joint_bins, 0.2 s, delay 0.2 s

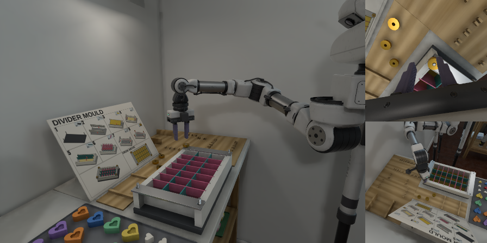R joints 53 106 -85 92 -73 94 79, 769 -49 121, 0 0 -100, -63 -78 0, 40. Torso joints 580. Base. Camera 401 711 397, 42 -88 -24, -91 -42 -3

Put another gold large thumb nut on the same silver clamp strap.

125 126 129 123 126 131 96 93 128 128 128 128
